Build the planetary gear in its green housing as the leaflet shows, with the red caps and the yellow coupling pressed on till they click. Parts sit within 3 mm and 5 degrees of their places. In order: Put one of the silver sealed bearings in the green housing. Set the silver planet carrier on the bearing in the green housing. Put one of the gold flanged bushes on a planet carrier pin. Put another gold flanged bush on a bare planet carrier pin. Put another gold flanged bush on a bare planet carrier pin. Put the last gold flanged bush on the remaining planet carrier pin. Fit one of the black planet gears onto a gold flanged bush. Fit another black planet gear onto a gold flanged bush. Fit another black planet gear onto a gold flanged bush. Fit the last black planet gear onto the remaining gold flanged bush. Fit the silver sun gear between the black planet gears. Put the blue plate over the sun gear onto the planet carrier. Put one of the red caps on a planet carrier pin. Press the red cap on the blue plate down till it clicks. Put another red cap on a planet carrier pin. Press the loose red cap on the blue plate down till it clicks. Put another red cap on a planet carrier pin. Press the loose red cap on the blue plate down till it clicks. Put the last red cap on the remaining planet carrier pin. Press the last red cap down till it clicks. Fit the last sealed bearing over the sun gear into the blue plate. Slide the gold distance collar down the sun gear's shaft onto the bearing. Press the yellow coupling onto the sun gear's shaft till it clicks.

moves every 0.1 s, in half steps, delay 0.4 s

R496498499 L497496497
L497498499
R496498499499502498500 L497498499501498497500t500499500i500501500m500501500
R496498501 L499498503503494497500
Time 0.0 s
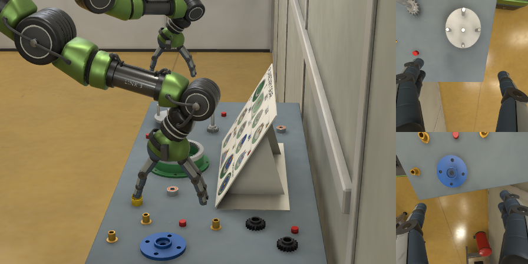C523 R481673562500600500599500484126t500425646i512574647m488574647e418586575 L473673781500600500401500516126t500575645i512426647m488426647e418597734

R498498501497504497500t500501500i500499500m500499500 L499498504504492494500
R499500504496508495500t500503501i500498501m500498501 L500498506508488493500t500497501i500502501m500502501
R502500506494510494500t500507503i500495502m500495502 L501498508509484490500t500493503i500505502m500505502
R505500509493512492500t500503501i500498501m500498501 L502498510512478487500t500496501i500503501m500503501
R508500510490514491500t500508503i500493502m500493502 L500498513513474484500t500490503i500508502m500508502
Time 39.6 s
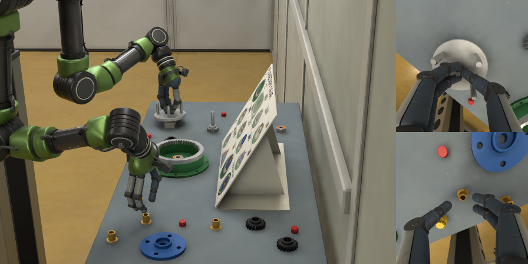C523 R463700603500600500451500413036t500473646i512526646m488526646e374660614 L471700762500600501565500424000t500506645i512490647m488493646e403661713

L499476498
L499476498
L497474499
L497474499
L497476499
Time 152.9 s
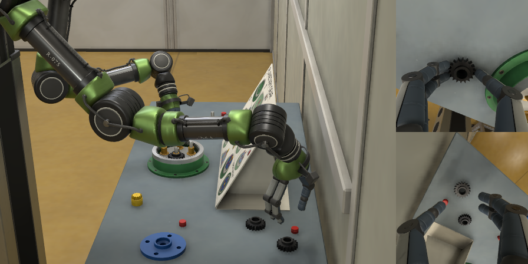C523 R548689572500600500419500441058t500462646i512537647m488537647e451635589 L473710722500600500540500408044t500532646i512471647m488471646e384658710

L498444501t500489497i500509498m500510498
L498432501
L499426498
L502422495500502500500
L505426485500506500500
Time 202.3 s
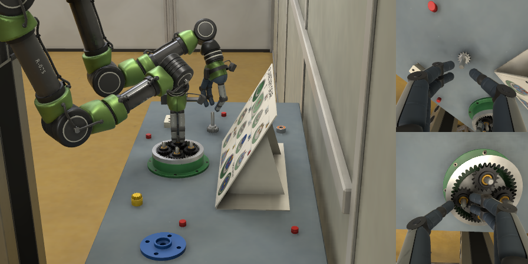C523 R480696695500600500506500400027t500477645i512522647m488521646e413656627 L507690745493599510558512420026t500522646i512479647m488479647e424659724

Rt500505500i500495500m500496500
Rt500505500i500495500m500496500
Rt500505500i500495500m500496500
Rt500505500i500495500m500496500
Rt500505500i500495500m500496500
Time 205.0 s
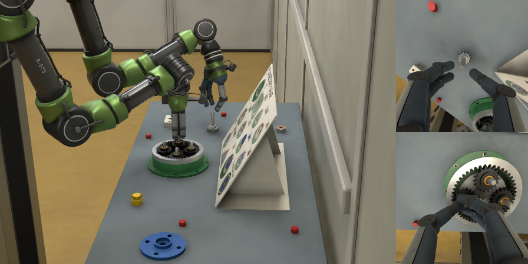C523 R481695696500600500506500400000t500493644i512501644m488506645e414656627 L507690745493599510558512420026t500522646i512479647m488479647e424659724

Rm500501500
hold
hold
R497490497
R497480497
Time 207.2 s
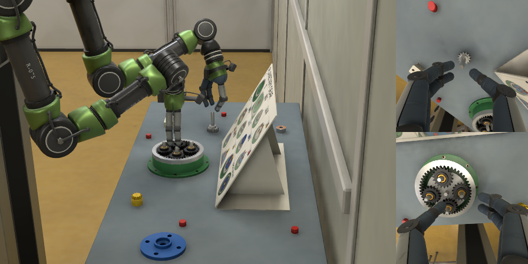C523 R479686670500600500492500400059t500461645i512537646m488537647e404660616 L507690745493599510558512420026t500522646i512479647m488479647e424659724

R491502386497518499500t500497500i500504500m500504500
R491500395497516499500t500493500i500507500m500507500
R492500401498516501500t500497500i500504500m500504500
R492498403498516501500t500494500i500506500m500506500
R493498405500516500500
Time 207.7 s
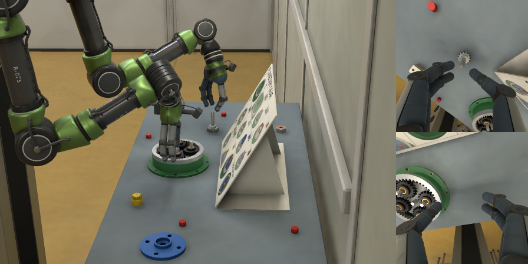C523 R478686648500600500480500402072t500455645i512544646m488544647e396661611 L507690745493599510558512420026t500522646i512479647m488479647e424659724

R494498407500514500500t500494500i500506500m500506500
R492500407500514500500i500504500m500504500
R492502407498514501500t500494500i500506500m500506500 L497506499
R491502405498514501500t500496500i500504500 L498514501
R492502401498514501500t500493500i500507500m500507500 L498522501
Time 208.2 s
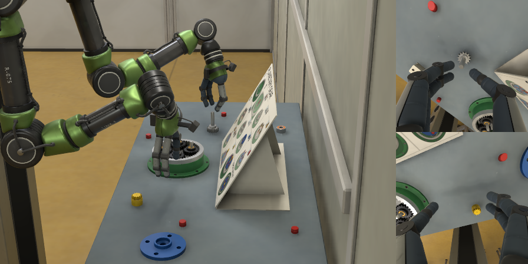C523 R477686626500600500468500405088t500447646i512552647m488552647e390661609 L507690745493599510558512420026t500522646i512479647m488479647e424659724

R491500395498516501500t500496500i500504500m500504500 L498528501
R494500391497516499500t500493500i500507500m500507500 L498530501
R494500391497516499500t500496500i500504500m500504500 L498532501
R495502398498514501500t500494500i500506500m500506500 L498530501
R495502406498514501500t500496500i500504500 L498528501
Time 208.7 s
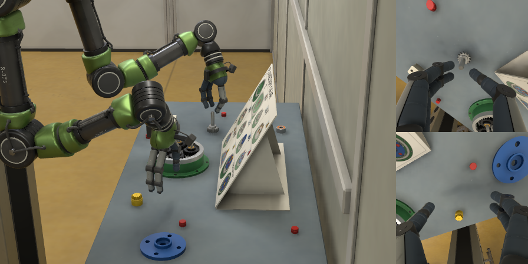C523 R476687610500600501460500408101t500440646i512559647m488559647e389661609 L507692745493599510558512420026t500522646i512479647m488479647e424659724

R498502418498512501500t500495500i500505500m500505500 L500526500
R497502429498512501500t500496500i500504500m500504500 L498522501
R496506437500510500500t500497500i500503500m500504500 L497518499
R497512444500508500500t500497500i500503500m500503500 L497514499
R496524453500506500500
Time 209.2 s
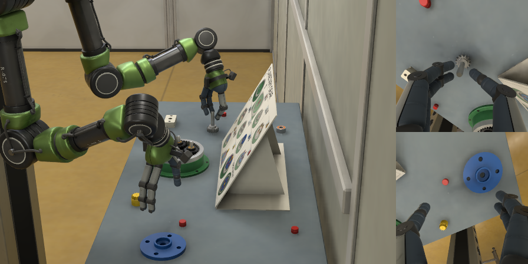C523 R475687587500600500450500414120t500431646i512568647m488568647e393661607 L507698745493599510558512420026t500522646i512479647m488479647e422660724

R495534463498506501500i500501500
R496540478
R496540489
R497534497
R498526501499500498500
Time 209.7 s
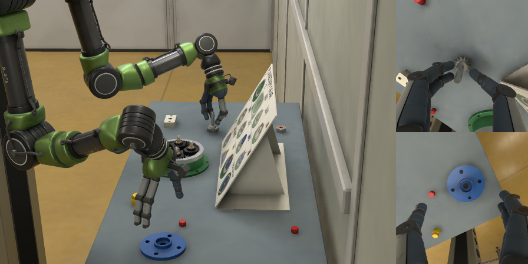C523 R474690575500600501445500417126t500426645i512573646m488573647e396661605 L507702745493599510558513420026t500522646i512479647m488479647e422660724

hold
hold
hold
hold
Lt500495500i500505500m500505500
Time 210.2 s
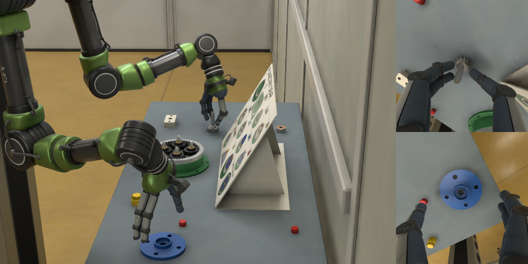C523 R474697573499600500443500418126t500426645i512573646m488573647e394661606 L507702745493599510558513420026t500522646i512479647m488479647e422660723

Lt500494500i500506500m500506500
Lt500494500i500506500m500506500
Lt500494500i500506500m500506500
Lt500494500i500506500m500506500
Lt500494500i500506500m500506500
Lt500494500i500506500m500506500
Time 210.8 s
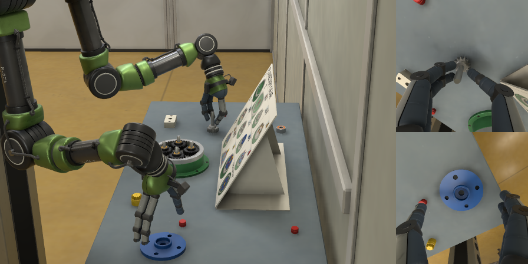C523 R474697574500600500443500418126t500426645i512573646m488573647e394661606 L507702745493599510558513420018t500517646i512483647m488483647e422660723

Lt500494500i500506500m500506500
Lt500499499i500504499m500502499
Lt500496498i500503498m500504498
Lt500493496i500505497m500507496
Lt500494497i500503498m500505498
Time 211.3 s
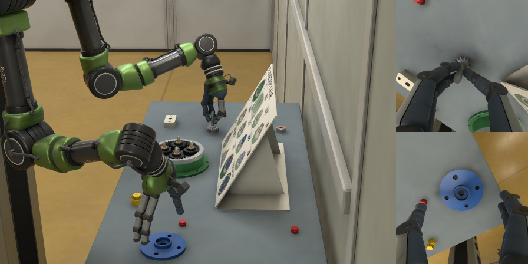C523 R474697574500600500443500418126t500426645i512573646m488573647e394661606 L507702745493599510558513420002t500509646i512491648m488490648e422660724

Lt500494497m500505498
Li500503499
hold
hold
hold
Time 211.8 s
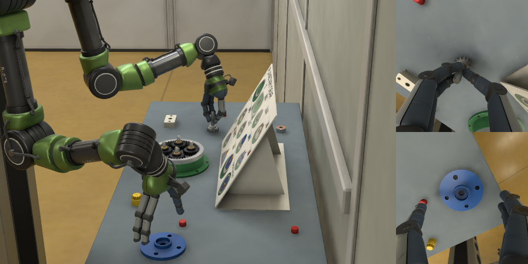C523 R474697574500600500443500418126t500426645i512573646m488573647e394661606 L507702745493599510558513420000t500509645i512493646m488491647e422660723

L499498498
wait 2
L497488499
L498478501
L500464500
L500452500
L498440501
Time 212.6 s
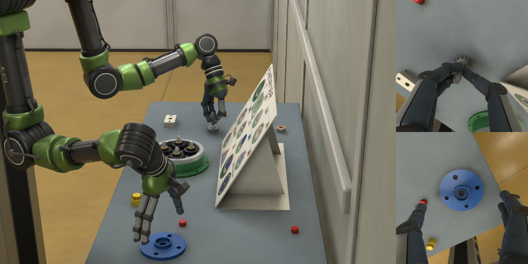C523 R474697574500600500443500418126t500426645i512573646m488573647e394661606 L508702744493599510558513420000t500508645i512493646m488491647e422660723

L498430501t500494498i500504499m500506498
L495426493t500493497i500505498m500507497
L492426484501500502500
L486436467501502502500
L478448453
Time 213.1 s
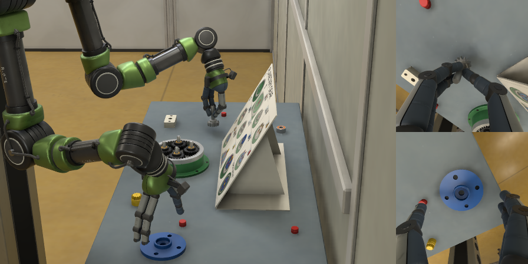C523 R474697574500600500443500418126t500426645i512573646m488573647e394661606 L508694744493599510558512420000t500508645i512493646m488491647e424659724

L471466438500504500500t500493497
L464482426
L460494414500504500500
L457498405500504500500
L452500398498506501500
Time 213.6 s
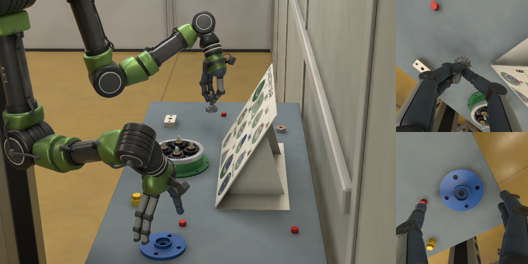C523 R474697574500600500443500418126t500426645i512573646m488573647e394661606 L506682740493599511558513419000t500508645i512494646m488491647e424659723

L448500393498506501500
L448498393498506501500
L451498394500506500500
L454496404
L458498413500504500500
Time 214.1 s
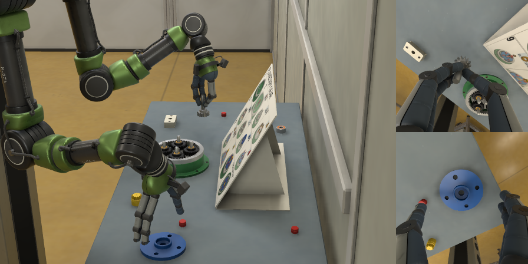C523 R474697574500600500443500418126t500426645i512573646m488573647e394661606 L499680724493599511555513418000t500508645i512494646m488491647e416661720

L464498424498504501500
L466500431498504501500
L472500442497504499500
L475500449
L479498454
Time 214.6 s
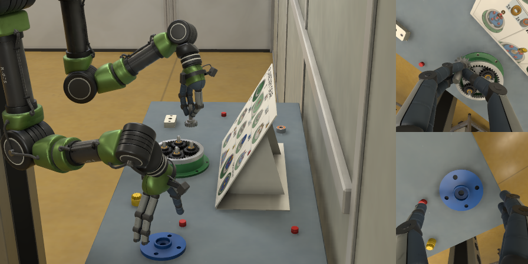C523 R474697573500600500443500418126t500426645i512573646m488573647e394661606 L490680704493599512552514416000t500508645i512494646m488491647e407661718

L480498458498502501500
L481500460
L482504462500504500500
L484512468
L487520475
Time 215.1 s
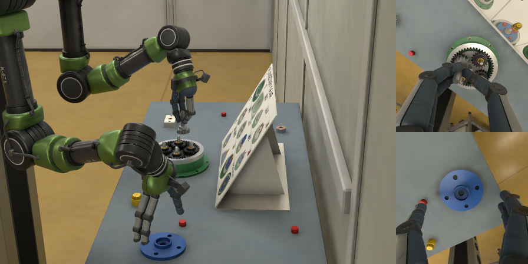C523 R474697573500600500443500418126t500426645i512573646m488573647e394661606 L484681691494599512550513415000t500508645i512494646m488491647e403661719

L493524486
L495526491498500501500
L497524497
L497520499
L498512501
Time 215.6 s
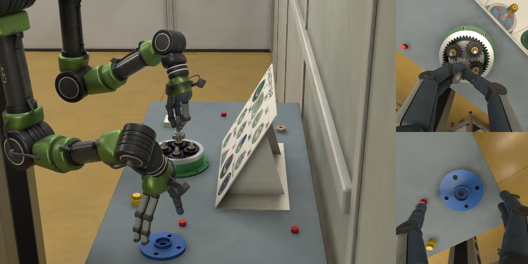C523 R474697573500600500443500418126t500426645i512573646m488573647e394661606 L481683684494599512549513414000t500508645i512494646m488491647e402661720

hold
hold
hold
hold
hold
